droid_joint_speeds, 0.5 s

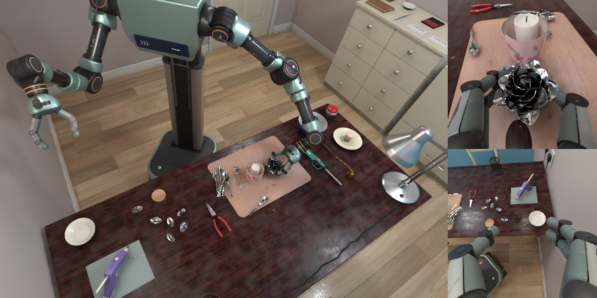R joints 35 9 105 40 -102 64, 620 -161 1102, 49 50 -71, 71 -70 0, 80, tips 0 -49 146, 12 48 147, -12 48 147. L joints -21 58 47 136 -73 -40, 304 566 780, 49 -61 -62, -82 -57 -8, 37, tips 0 31 144, 12 -27 147, -12 -20 145. Torso joints 741. Camera 1046 450 1830, -60 -10 -80, -25 97 7

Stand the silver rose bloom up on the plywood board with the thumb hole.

[0.00, 0.00, 0.00, 0.00, 0.00, 0.00, 0.36, 0.000, 0.000, 0.000, 0.000, 0.000, 0.000, 0.000, 0.000, 0.000, 0.06, -0.03, -0.06, -0.05, -0.03, -0.01, 0.82, 0.000, 0.010, 0.002, 0.000, -0.014, 0.004, 0.000, -0.005, 0.001, 0.000]
